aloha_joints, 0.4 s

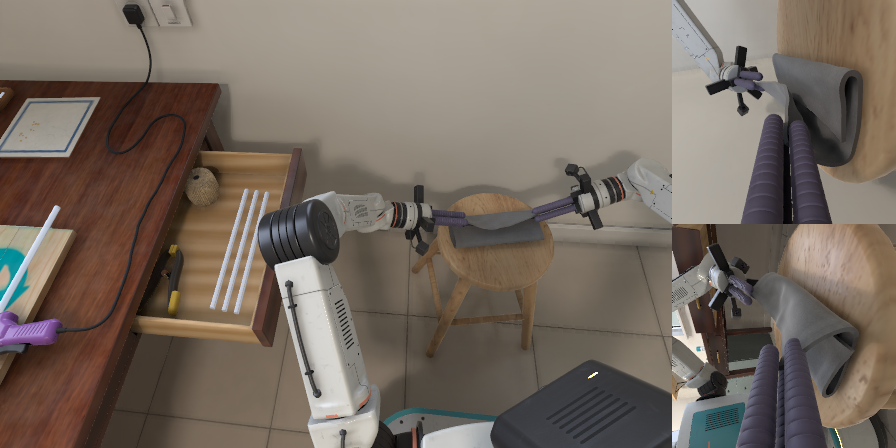R joints 108 34 43 62 45 -98 -44, 688 -143 508, -23 92 -33, 81 -1 -58, 9. L joints 131 20 12 98 87 -67 -26, 653 46 509, 17 -94 -29, -16 26 -95, 9. Torso joints 200. Camera -5 210 1460, 55 13 -83, 12 -99 -8
[2.292, 0.344, 0.210, 1.714, 1.517, -1.163, -0.445, 0.08, 1.876, 0.600, 0.750, 1.084, 0.785, -1.712, -0.772, 0.08, 0.200]

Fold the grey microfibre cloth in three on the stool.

[2.336, 0.308, 0.181, 1.762, 1.507, -1.128, -0.721, 0.04, 1.905, 0.604, 0.760, 1.117, 0.674, -1.716, -1.020, 0.04, 0.200]
